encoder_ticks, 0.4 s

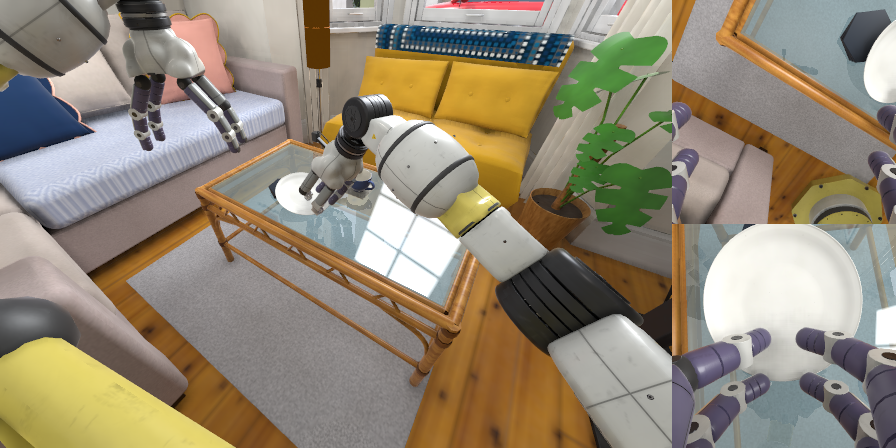R joints 92 -15 -59 54 -116 81 -103, 865 333 473, 14 44 -89, 96 -29 0, 26, tips 30 -26 235, 29 26 234, -29 31 237, -29 -30 236. L joints 120 64 -78 90 -83 115 -43, 722 632 681, 0 0 -100, 33 -94 0, 202, tips 29 117 235, 29 -117 234, -29 -117 234, -29 117 234. Torso joints 129. Camera 266 32 974, 68 28 -68, 38 -92 0
3098,1876,1372,2657,725,2968,881,26,30,-26,235,29,26,234,-29,31,237,-29,-30,236,3418,2780,1163,3074,1104,3360,1563,202,29,117,235,29,-117,234,-29,-117,234,-29,117,234,129

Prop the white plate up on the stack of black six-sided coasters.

3105,1885,1378,2671,734,2977,886,26,30,-27,235,29,26,234,-29,27,235,-29,-27,235,3417,2779,1163,3073,1104,3359,1563,202,29,117,235,29,-117,234,-29,-117,234,-29,117,234,130
